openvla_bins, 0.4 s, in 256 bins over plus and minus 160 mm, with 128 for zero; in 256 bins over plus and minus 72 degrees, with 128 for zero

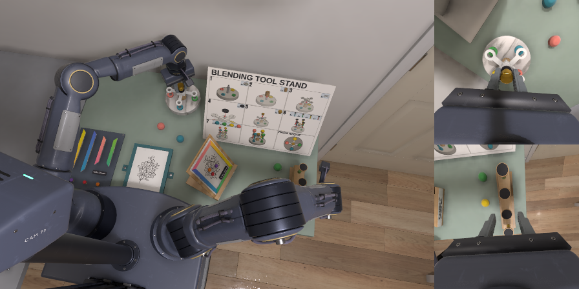R 284 163 980, 4 13 99, 98 16 -6, 48. L -140 -220 1171, 0 37 93, -89 43 -18, 26. Base. Camera 1105, 0 -37 -93

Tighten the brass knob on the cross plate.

128 128 128 128 128 128 112 128 128 128 128 128 129 88 128 128 128
